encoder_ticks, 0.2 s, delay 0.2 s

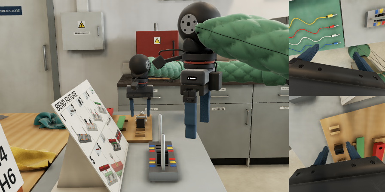R joints 85 41 -77 100 -92 99 -30, 801 -165 98, 1 1 -100, 100 -3 1, 57. L joints 98 70 -78 110 -81 107 -163, 678 451 233, 0 0 -100, -42 -91 0, 110. Torso joints 565. Camera 802 1063 420, -2 -98 -20, -100 2 -2
3017,2514,1171,3188,997,3174,1707,57,3167,2842,1157,3296,1129,3266,191,110,565

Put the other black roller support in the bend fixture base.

2987,2552,1163,3194,974,3150,1674,57,3166,2842,1157,3295,1129,3265,189,110,565
